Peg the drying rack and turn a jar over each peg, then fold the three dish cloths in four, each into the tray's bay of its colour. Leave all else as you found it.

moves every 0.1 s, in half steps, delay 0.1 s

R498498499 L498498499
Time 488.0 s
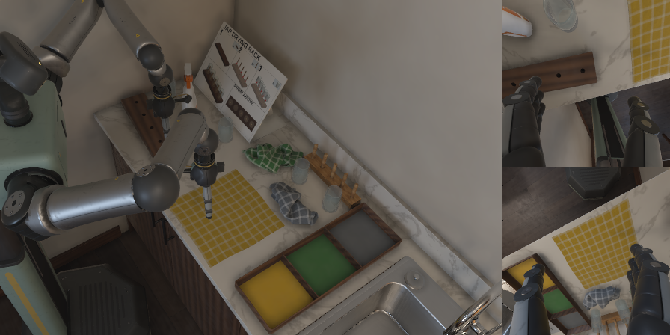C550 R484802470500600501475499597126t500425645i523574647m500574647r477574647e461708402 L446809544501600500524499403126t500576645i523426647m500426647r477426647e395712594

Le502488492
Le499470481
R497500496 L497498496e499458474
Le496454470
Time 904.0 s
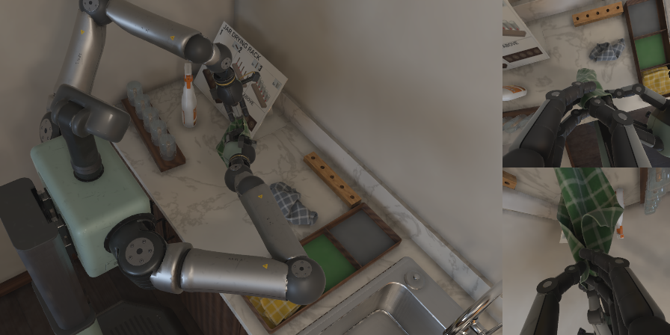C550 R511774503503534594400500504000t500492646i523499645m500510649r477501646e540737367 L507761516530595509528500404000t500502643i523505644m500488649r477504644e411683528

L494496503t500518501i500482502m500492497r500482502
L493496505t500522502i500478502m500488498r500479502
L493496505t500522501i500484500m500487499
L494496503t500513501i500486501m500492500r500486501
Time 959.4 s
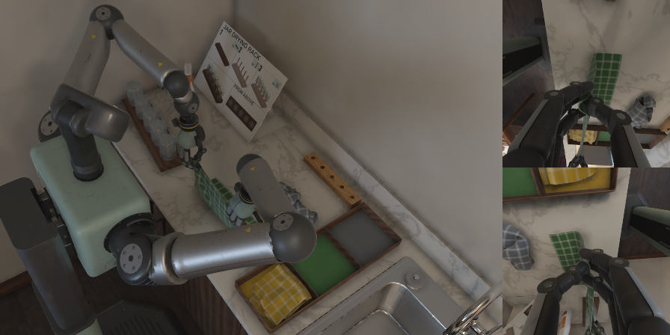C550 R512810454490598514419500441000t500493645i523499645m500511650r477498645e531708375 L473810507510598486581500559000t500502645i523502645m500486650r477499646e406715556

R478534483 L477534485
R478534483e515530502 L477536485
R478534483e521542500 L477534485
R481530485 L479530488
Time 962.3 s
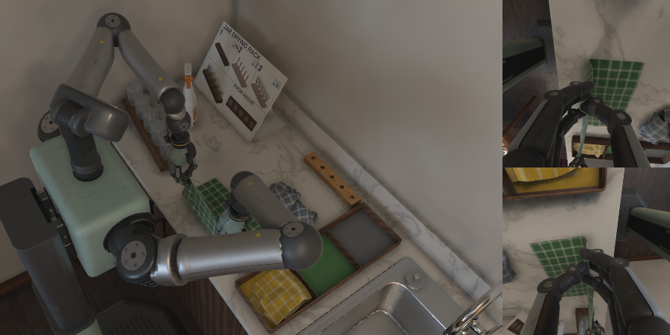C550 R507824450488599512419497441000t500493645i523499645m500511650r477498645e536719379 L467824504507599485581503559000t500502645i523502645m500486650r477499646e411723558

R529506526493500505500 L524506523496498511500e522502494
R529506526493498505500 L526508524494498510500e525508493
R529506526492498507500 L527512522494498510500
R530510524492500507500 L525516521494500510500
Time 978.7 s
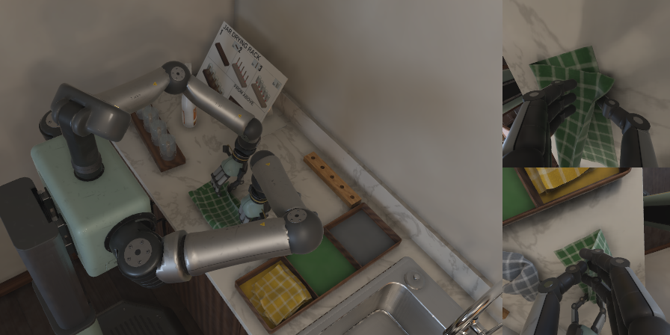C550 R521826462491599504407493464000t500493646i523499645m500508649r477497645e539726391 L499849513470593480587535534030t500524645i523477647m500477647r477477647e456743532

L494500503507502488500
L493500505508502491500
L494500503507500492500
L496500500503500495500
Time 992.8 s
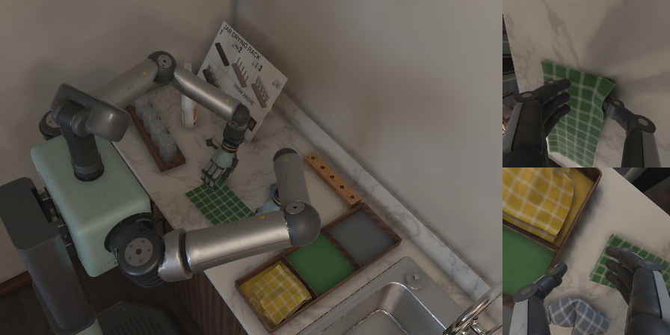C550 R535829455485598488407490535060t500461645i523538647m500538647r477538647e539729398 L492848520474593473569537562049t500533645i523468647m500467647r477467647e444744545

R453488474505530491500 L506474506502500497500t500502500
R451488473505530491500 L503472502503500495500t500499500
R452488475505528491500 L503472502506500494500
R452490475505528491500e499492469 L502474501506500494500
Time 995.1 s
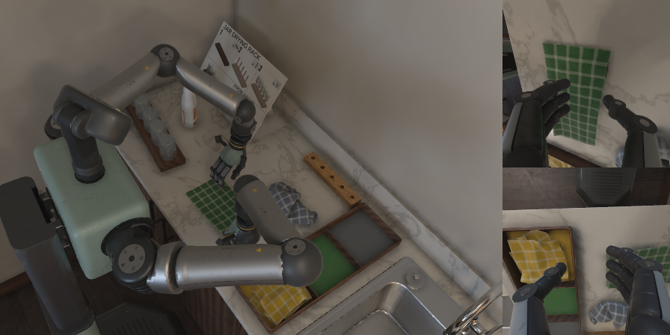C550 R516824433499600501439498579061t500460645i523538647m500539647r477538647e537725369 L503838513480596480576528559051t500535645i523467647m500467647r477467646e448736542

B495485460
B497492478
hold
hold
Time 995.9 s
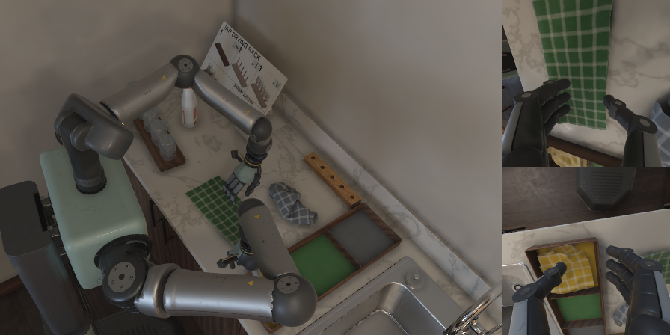C550 R518824417499600502447498585061t500460645i523538647m500539647r477538647e532725349 L512838498479596482581527551051t500535645i523467647m500467647r477467646e463736531

hold
hold
Lm500499500r500499500
R496500507 L497500501499508497500t500503500i500496500m500496500r500496500
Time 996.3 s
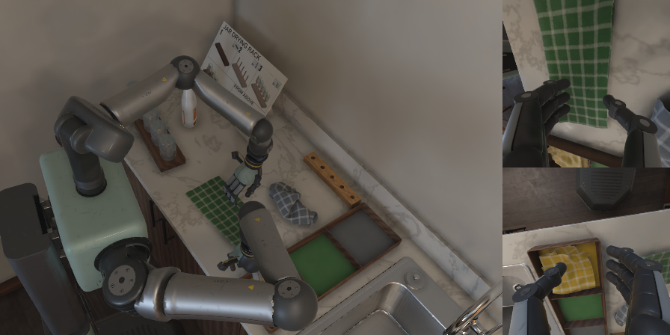C550 R518824416499600502447498585061t500460645i523538647m500539647r477538647e532725349 L513838497479596483581527551051t500535645i523467647m500467647r477467646e463736531

R494502510500498500500 L496502500499516497500t500507500i500492500m500492500r500492500
R493502517 L496504500500524496500t500510500i500489500m500490500r500490500
R490502522500496500500 L496504500499532493500t500512500i500489500m500489500r500489500
R490504526 L493506501499536493500
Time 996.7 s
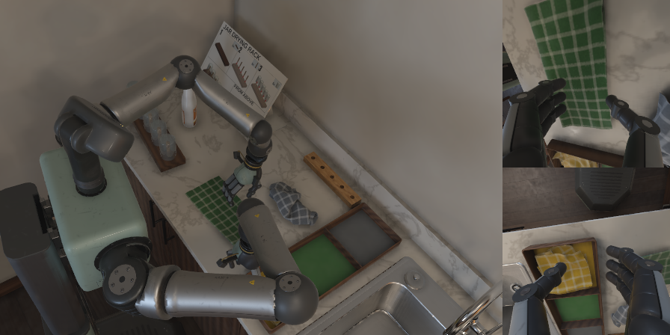C550 R517825419499600502446498584061t500460645i523538647m500539647r477538647e532725351 L512839497479597486589525539065t500541645i523459647m500459647r477459647e463735531

R490504526500496500500 L493506501499536493500
R490504526 L495506502499536493500
R490504526501496498500 L495506502499536493500
R491504525 L495506502499536493500
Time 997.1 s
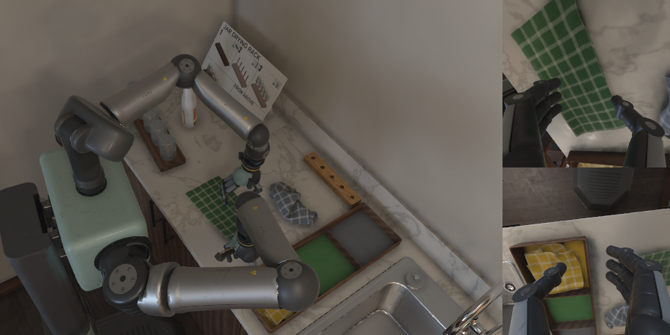C550 R515826425498600502444498583061t500460645i523538647m500539647r477538647e534725358 L512840498481598491597520513077t500548645i523454647m500454647r477454647e464734529

R489504524500496500500 L493506501499534493500i500499500
R489504524 L493506501499534493500
R491504525500496500500 L495504502499536493500
R491504525e500498532 L495504502499536493500
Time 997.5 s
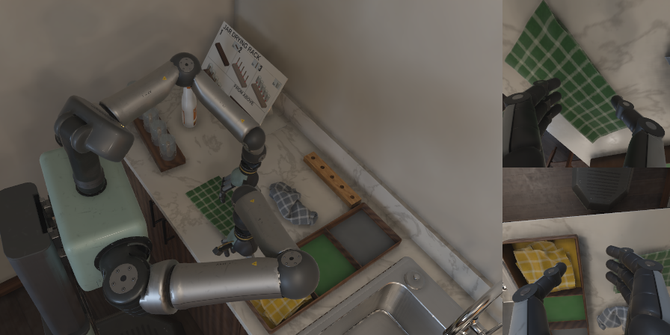C550 R514828431499600502442498581061t500460645i523538647m500539647r477538647e534726365 L511842498485599495598515486078t500548645i523453647m500453647r477454647e464732529

R490502526500496500500 L495506502499534493500
R490502526 L495506502499534493500e496508507
R491504525500496500500 L495506502499536493500
R491504525 L493506501499536493500
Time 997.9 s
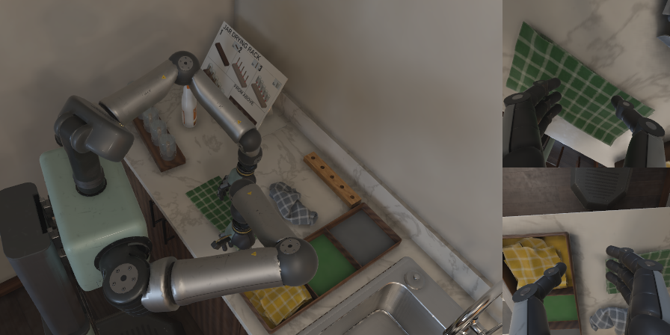C550 R512829437498600501440498580061t500460645i523538647m500539647r477538647e534726372 L510844499489599499591509460078t500549645i523453647m500453647r477454647e463731530

R491504525501496498500 L496506500499536493500
R491504525 L494506499499534493500e495508509
R492504523500498500500 L495506502499534493500e491518516
R493504521500496500500 L495506502499530493500
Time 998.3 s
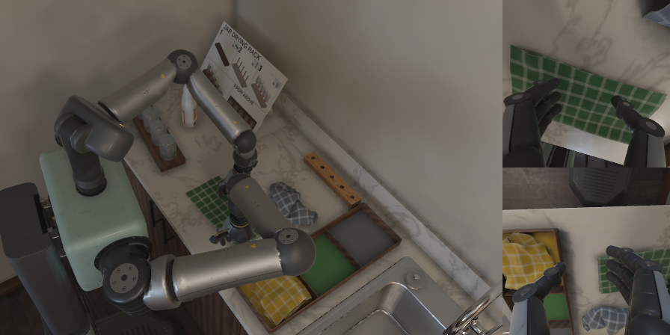C550 R510830442499600502438498578061t500460645i523538647m500539647r477538647e534727378 L510845499494600501578505437078t500549645i523453647m500453647r477454647e461731531

R493502517 L496504500500524496500
R494500510 L496500500500518496500
R496500507 L497500498500514496500
hold
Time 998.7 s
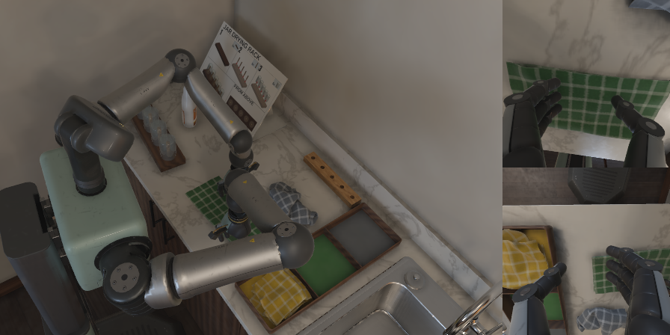C550 R509830446499600501436498577061t500460645i523538647m500539647r477538647e533727383 L509846499499600501566502425078t500549645i523453647m500453647r477454647e460732533

R497500501 L498500499
hold
hold
hold
hold
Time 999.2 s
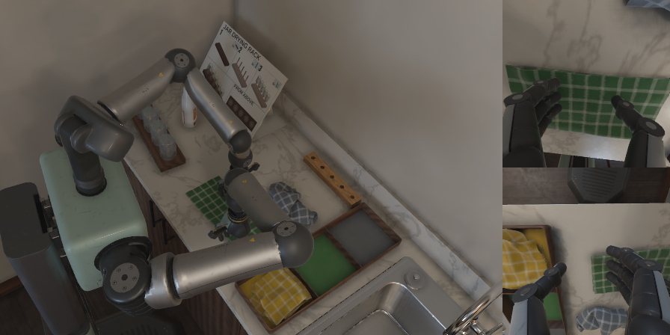C550 R509831447499600501436498577061t500460645i523538647m500539647r477538647e533728383 L509846499499600501564502423078t500549645i523453647m500453647r477454647e459732534

R499498497 L499498497
R500498496 L500498496
hold
hold
hold
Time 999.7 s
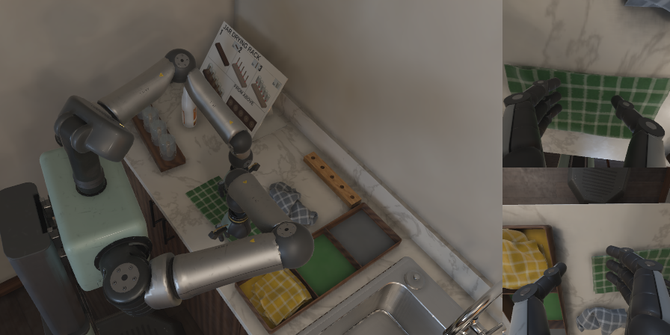C550 R510831446499600502436498577061t500460645i523538647m500539647r477538647e533728383 L510846499499600501564502423078t500549645i523453647m500453647r477454647e460732534

L498502499
L498506499
L498510499
L498514499
L498516499
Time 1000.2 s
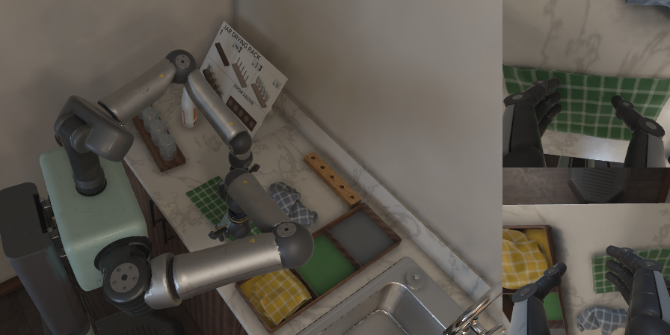C550 R509831446499600502436498577061t500460645i523538647m500539647r477538647e533728383 L509848499499600501564502423078t500549645i523453647m500453647r477454647e460733533

L498514499
L498512499
L499510497
L499508497
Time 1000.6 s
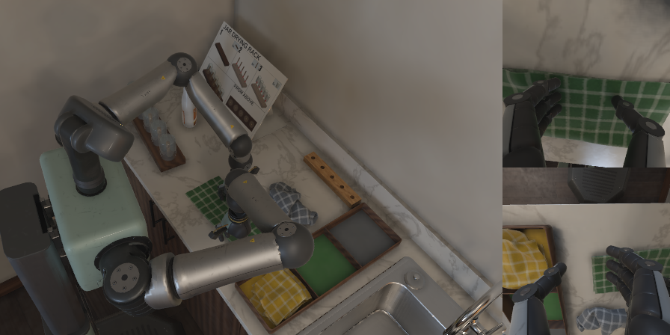C550 R510831446499600502436498577061t500460645i523538647m500539647r477538647e533728383 L510851499499600501564502423078t500549645i523453647m500453647r477454647e461736533

L497508498
Li500501500
L498510499
hold
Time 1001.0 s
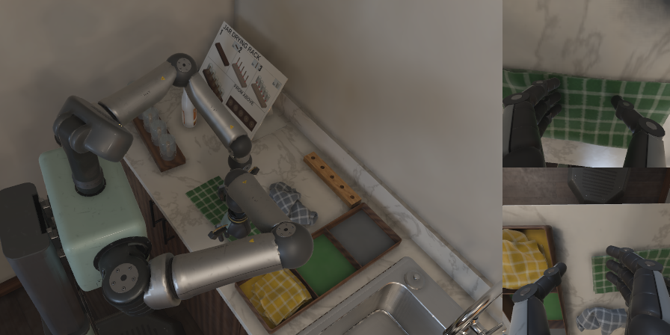C550 R509831446499600502436498577061t500460645i523538647m500539647r477538647e533728383 L510852499500600502564501423078t500548645i523452646m500453647r477453646e461736533

Li500502500
Lt500499500m500502500r500502500
L497508498t500496500i500506500m500505500r500505500
L497506498
Lm500505500r500505500
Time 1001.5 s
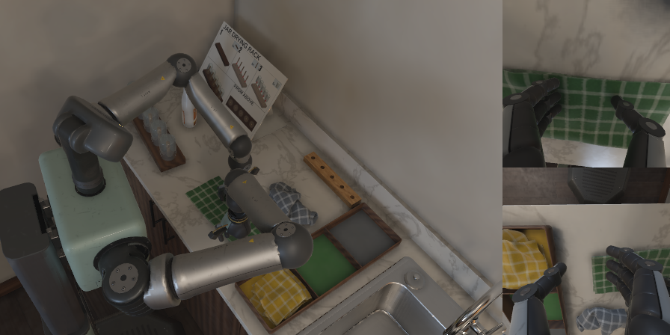C550 R509831446499600502436498577061t500460645i523538647m500539647r477538647e533728383 L510852499500600501564501423077t500548644i523452646m500453647r477454646e461736533

Li500506500m500505500r500505500
L496506500t500495500m500505500r500505500
Li500505500m500505500r500505500
Lt500494500i500506500m500505500r500505500
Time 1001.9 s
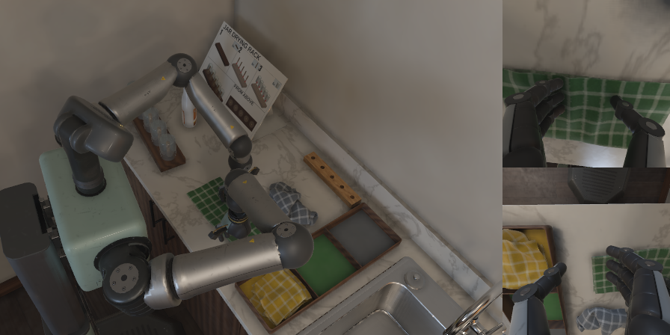C550 R509831446499600502436498577061t500460645i523538647m500539647r477538647e533728383 L510852499500600502564501423069t500546644i523458646m500459646r477460646e461736533

Lt500494501i500505501m500505500r500505500
Li500505501m500505500r500505500
Lt500495500i500505500m500505500r500505500
Lt500495500i500505500m500505500r500505500
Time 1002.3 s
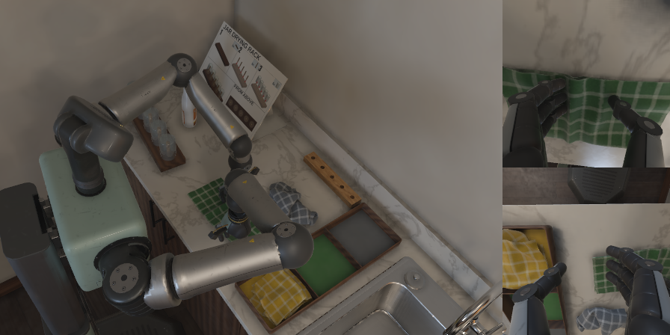C550 R509830446499600502436498577061t500460645i523538647m500539647r477538647e533728383 L510852499500600501564501423063t500543645i523461646m500463646r477464646e461736533

Lt500495500i500505500m500505500r500505500
Lt500495500i500505500m500505500r500505500
Lt500495500m500505500r500505500
Lt500495500i500505500m500505500r500505500
Lt500495500m500505500r500505500
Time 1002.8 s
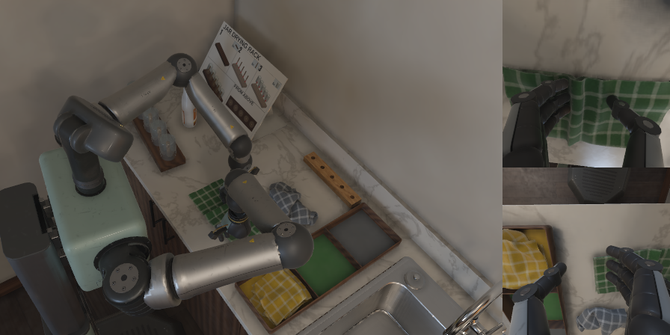C550 R509831446499600502436498577061t500460645i523538647m500539647r477538647e533728383 L510852499500600501564501423055t500540645i523466646m500468647r477469646e461736533

Lt500495500i500504500m500505500r500505500
Lt500495500i500504500m500505500r500505500
Lt500495500i500504500m500505500r500505500
Lt500495500i500504500m500505500r500505500
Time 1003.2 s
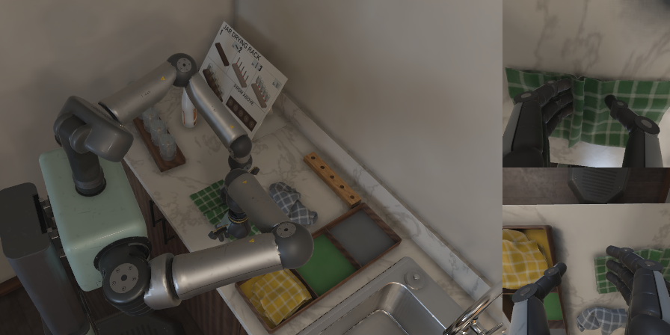C550 R509831446499600502436498577061t500460645i523538647m500539647r477538647e533728383 L510852499500600501564501423048t500538645i523469646m500472647r477473646e461736533

Lt500495500i500504501m500505500r500505500
Lt500495500i500504501m500505500r500505500
Lt500495500i500504500m500505500r500505500
Lt500495500i500504500m500505500r500505500
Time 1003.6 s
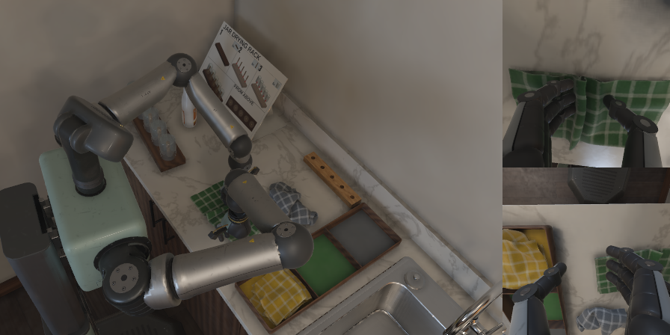C550 R509830446499600502436498577061t500460645i523538647m500539647r477538647e533728383 L510851499500600501564501423041t500535645i523473646m500477647r477478646e461736533

Lt500495500i500504500m500505500r500505500
Li500504500m500505500r500505500
Lt500495500i500504500m500505500r500505500
Lt500495500i500504501m500505500r500505500
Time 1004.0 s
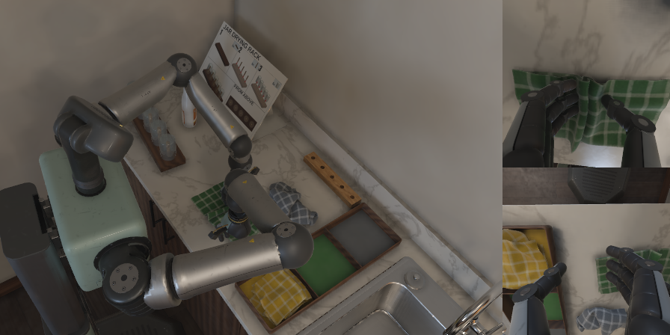C550 R509831446499600502436498577061t500460645i523538647m500539647r477538647e533728383 L510851499500600501564501423032t500532645i523478646m500482647r477484646e461736533

Lm500505500r500505500
Lt500495500i500504501m500505500r500505500
Lt500495500i500504500m500505500r500505500
Li500505500m500505500r500505500
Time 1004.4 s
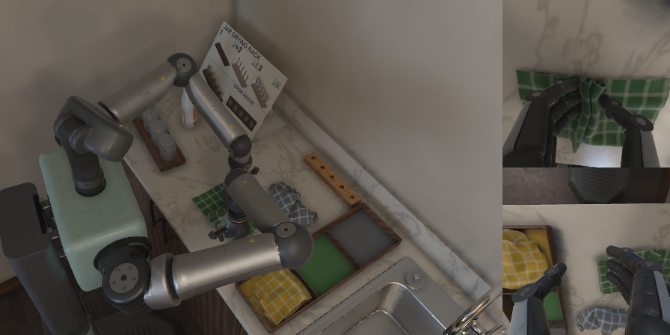C550 R509830446499600502436498577061t500460645i523538647m500539647r477538647e533728383 L510851499500600502564501424025t500528645i523481646m500486647r477488647e461736533

Lt500495500i500504500m500505500r500505500
Li500504500m500505500r500505500
Lt500495500i500504500m500505500r500505500
Li500504501m500506500r500505500
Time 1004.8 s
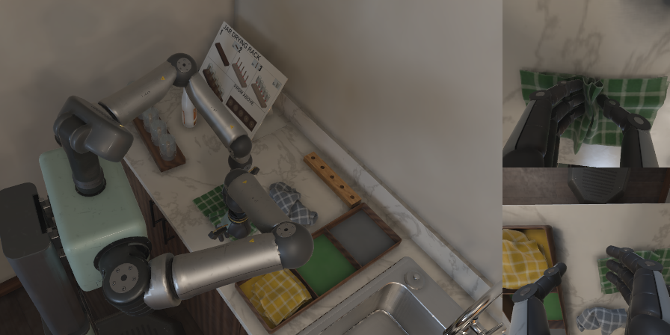C550 R509830446499600502436498577061t500460645i523538647m500539647r477538647e533728383 L510851499500600502564501423017t500525645i523486646m500491647r477493647e461736533

Lt500495500i500504501m500506500r500505500
Lt500495500i500504501m500506500r500504500
Lt500495500i500505500m500505500
Lt500495500i500505500
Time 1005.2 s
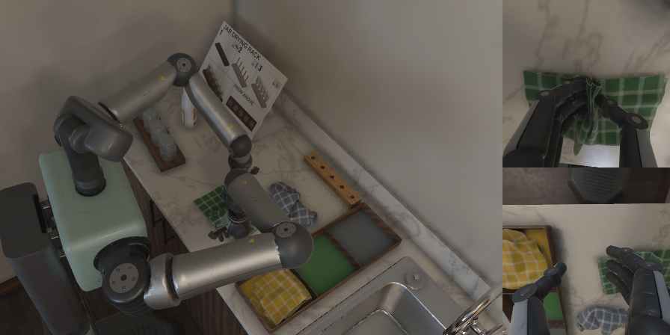C550 R509830446499600502436498577061t500460645i523538647m500539647r477538647e533728383 L510851499500600502564502424007t500521645i523492647m500497647r477499647e461736533

Lt500495500i500505500
Lt500499500i500505500
Li500505500
Lt500495498i500501499m500504498r500503499
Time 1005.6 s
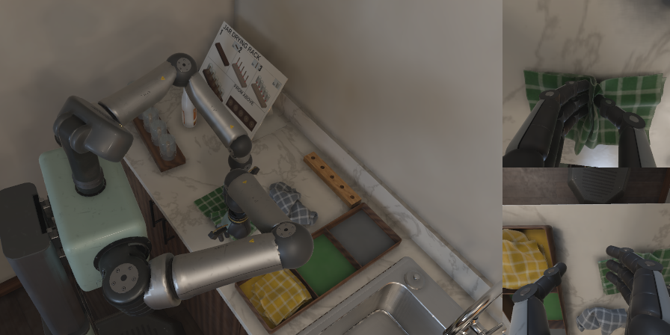C550 R509830446499600502436498577061t500460645i523538647m500539647r477538647e533728383 L510851499500600502564501423004t500520645i523496647m500498647r477499647e461736533

Lt500492497i500501499m500505498r500504498
Lt500490497i500501499m500506498r500505498
hold
hold
Lr500502499
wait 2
Rt500502500i500498500m500498500r500498500 L498506499497500505500
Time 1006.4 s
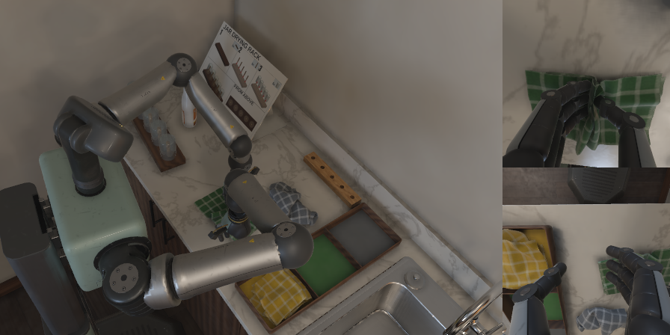C550 R509830446499600502436498577061t500460645i523538647m500539647r477538647e533728383 L510851499500600501564501423003t500519645i523498646m500498647r477502646e461736533

Ri500499500m500499500r500499500 L498506499495500509500
Rt500505499i500497499m500497499r500497499 L497504501492500509500
R497500501t500502500i500498500m500498500r500498500 L497500501490500513500
R491500508t500503500i500498500m500498500r500498500 L498498499489500515500
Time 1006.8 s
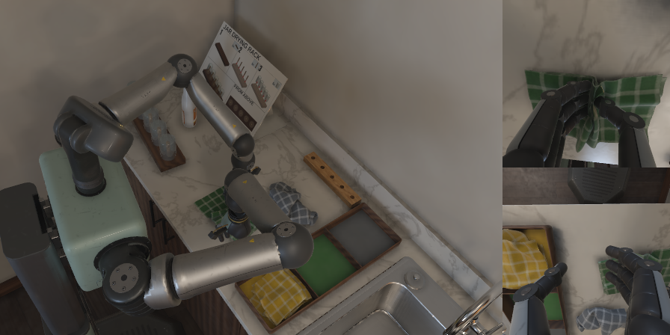C550 R509831446499600502436498577058t500462645i523537647m500537647r477537647e533728383 L510851499495600498564501424003t500518645i523498646m500499647r477502646e461736533

R484500521t500500501 L498496499489502515500
R477500533t500499500 L497496498488502514500
R472502542t500499500e488500550 L498494499488500514500
R471502548 L497492501489500515500
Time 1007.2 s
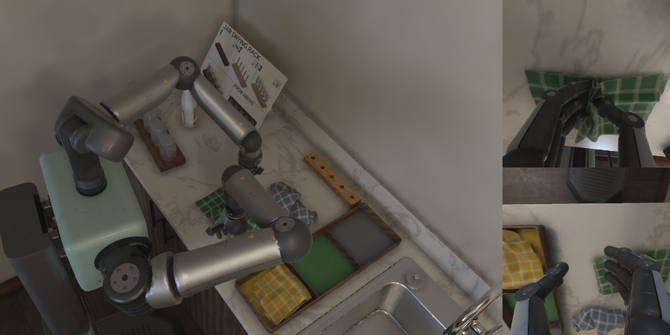C550 R506831452499600501436498577055t500463645i523535647m500536647r477535647e532728391 L510850499484598489564502423002t500517645i523499645m500498648r477502646e463738531

R471502548 L498492499489500515500
R472504546 L501494498491500511500i500501499
R472504546 L501494498493500508500
R473504549501498498500
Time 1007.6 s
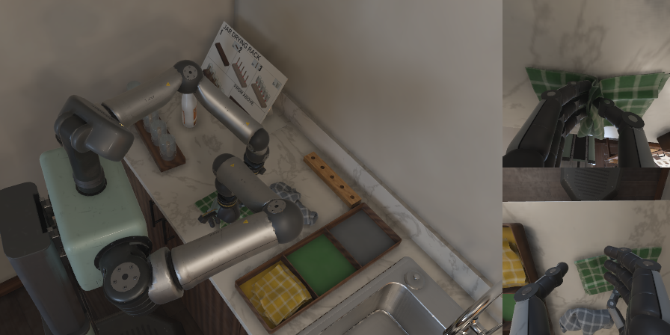C550 R500832463499600501436498577055t500463645i523535647m500535647r477535647e528729403 L510849499475595482563502423002t500517645i523499645m500498648r477502646e466739529

R473506549
R475510548504500497500
R480510548e478510543
R484508541e478508538
